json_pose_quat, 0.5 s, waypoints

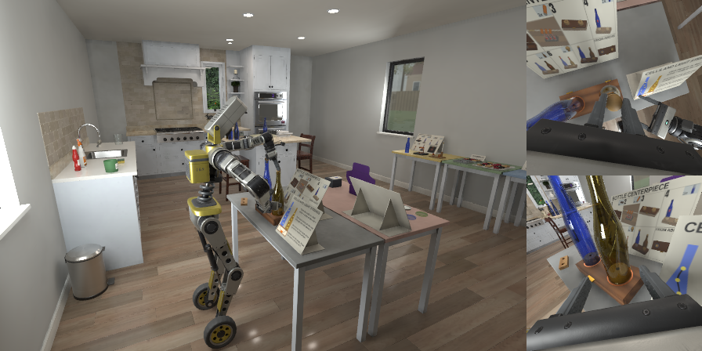R 345 -168 165, 64 71 -29, 75 -67 0, 85. L 426 -80 364, 33 -19 -93, -49 -87 1, 26. Base. Camera -366 -1578 777, 40 88 -26, 91 -42 0
{"right": {"position": [0.345, -0.168, 0.165], "rotation": [0.243, -0.734, -0.328, -0.543], "gripper": 0.085}, "left": {"position": [0.426, -0.080, 0.364], "rotation": [0.052, 0.949, -0.250, 0.186], "gripper": 0.026}, "base": [0.000, 0.000, 0.000]}

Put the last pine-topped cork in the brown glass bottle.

{"right": {"position": [0.346, -0.168, 0.165]}, "left": {"position": [0.426, -0.080, 0.363], "rotation": [0.048, 0.949, -0.250, 0.185], "gripper": 0.050}}
